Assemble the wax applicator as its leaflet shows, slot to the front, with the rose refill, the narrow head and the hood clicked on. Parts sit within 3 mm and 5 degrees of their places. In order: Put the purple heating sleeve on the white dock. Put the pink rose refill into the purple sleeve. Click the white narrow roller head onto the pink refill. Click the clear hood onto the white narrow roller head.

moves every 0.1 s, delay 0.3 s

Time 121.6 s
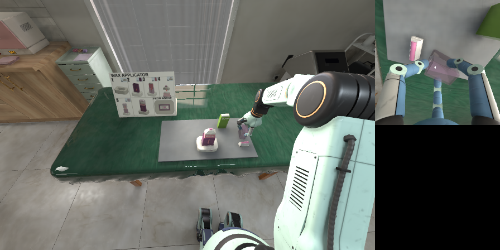C552 R583652362500600500516500599043t500471647i526515647m476515647e564536296

hold
Ri481489491
hold
hold
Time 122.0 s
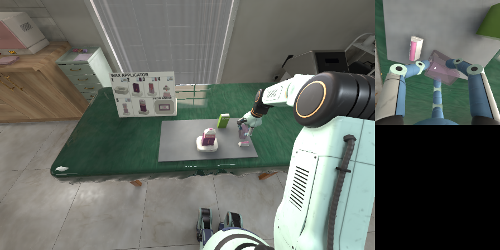C552 R583652362500600500516500599038t500473646i524514646m477513645e564536296

R499499500
R499498500
R500496500
R500494500
R500491500
R500489500
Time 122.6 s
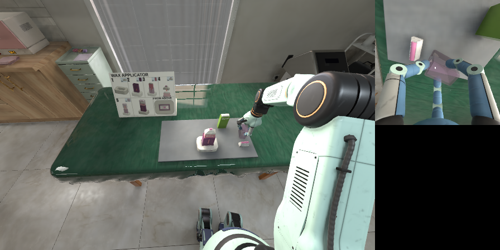C552 R582651362500600500516500599038t500473646i524514646m477513645e564535295

R500487500
R500485500
R500482500500499500500
R500479500500497500500
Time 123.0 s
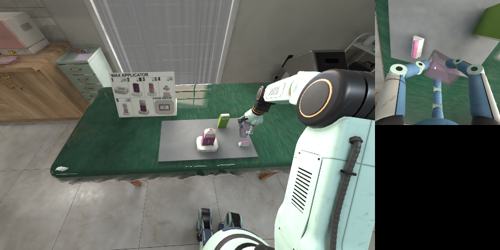C552 R582646362500600500516500599038t500473646i524514646m477513645e564533294

R500477500500494500500
R500476501500492500500
R500476500500490500500
R501475500500488500500
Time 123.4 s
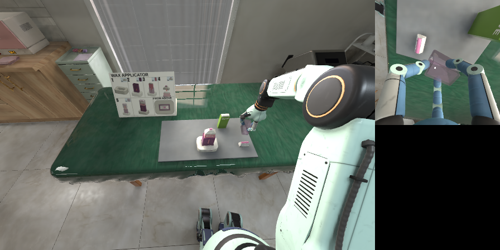C552 R582639362500600500512500599038t500473646i524514646m477513645e563530291

R501475499499486500500
R500473499499483500500
R500473500500483500500i480490491m519491492
R499473500500483500500
